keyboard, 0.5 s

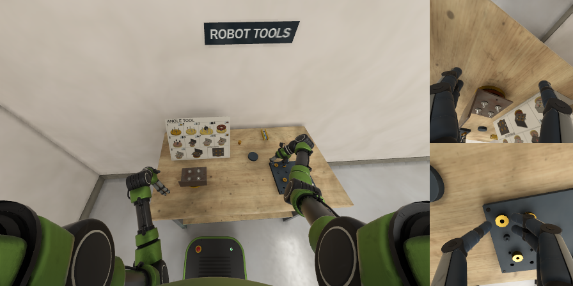R 415 836 484, 0 100 0, 100 0 -2, 32, tips 0 -25 146, 12 24 146, -12 24 146. L -306 789 338, 22 97 13, -50 0 86, 126, tips 0 75 145, 12 -74 147, -12 -74 147. Base. Head 0 52. Camera 887, 0 79 62, 100 0 0

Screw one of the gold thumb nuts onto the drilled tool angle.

R> a1 f12 w1 x1
